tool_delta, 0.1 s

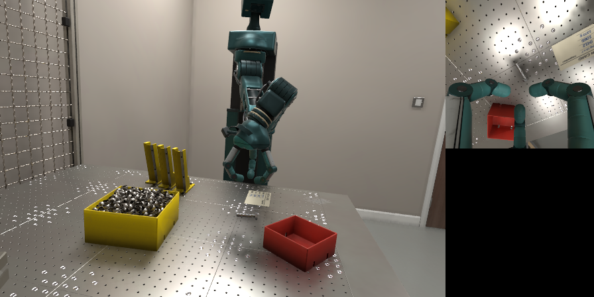R 82 224 715, 0 100 0, 95 0 32, 33, tips 0 -25 136, 22 12 136, -21 12 136. Camera 328, 1 19 98, 100 -6 0

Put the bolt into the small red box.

R501500519500500500499t500500500i500500500m500500500
